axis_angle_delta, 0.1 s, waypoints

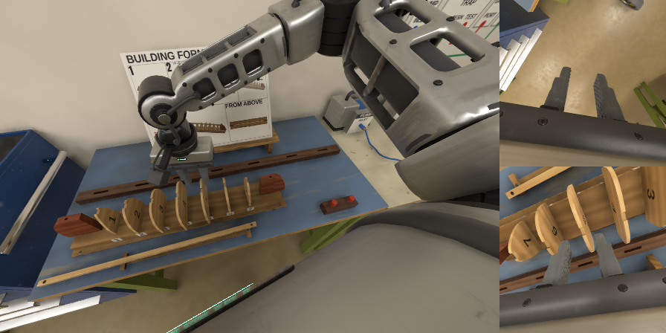R 375 -12 157, 0 0 -100, 33 94 0, 32. L 199 456 156, 0 0 -100, -96 -27 0, 32. Base. Head -25 52. Camera 109 -32 503, 56 -26 -78, -42 -91 0

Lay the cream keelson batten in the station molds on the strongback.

right position: -0.1 -0.1 0.0; rotation: 0.40 -0.16 0.90 0.2
left position: 0.0 0.0 0.0; rotation: -0.19 -0.42 -0.89 0.4
base: -0.6 0.0 -2.7
